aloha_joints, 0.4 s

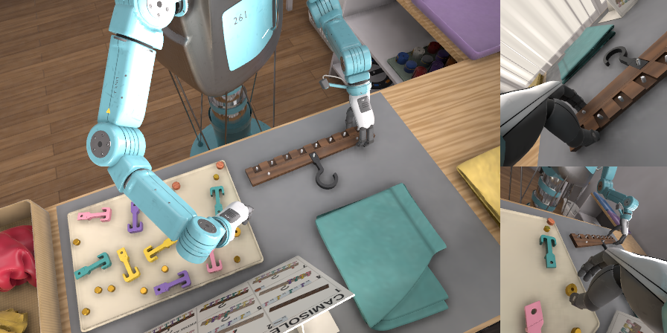R joints 25 52 -14 76 90 -92 -95, 407 -408 51, 0 0 -100, -3 100 0, 35, tips 15 22 124, 24 72 125, 6 73 125. L joints 28 12 -41 96 15 -68 16, 487 43 17, 0 0 -100, -88 47 0, 50, tips 15 -15 124, 20 -79 125, 6 -80 125. Torso joints 321. Base. Camera 651 -587 880, -34 35 -87, 77 63 -5
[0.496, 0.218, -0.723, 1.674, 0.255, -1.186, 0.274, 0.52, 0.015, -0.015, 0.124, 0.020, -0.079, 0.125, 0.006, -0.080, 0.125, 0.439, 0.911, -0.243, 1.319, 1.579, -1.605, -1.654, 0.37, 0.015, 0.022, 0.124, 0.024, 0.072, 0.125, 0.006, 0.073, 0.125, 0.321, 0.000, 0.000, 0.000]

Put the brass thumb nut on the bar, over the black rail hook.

[0.497, 0.218, -0.723, 1.673, 0.256, -1.186, 0.273, 0.37, 0.017, -0.049, 0.115, 0.020, -0.056, 0.120, 0.005, -0.068, 0.122, 0.442, 0.906, -0.247, 1.307, 1.574, -1.602, -1.663, 0.41, 0.015, 0.020, 0.124, 0.024, 0.075, 0.126, 0.006, 0.074, 0.125, 0.321, 0.000, 0.000, 0.000]
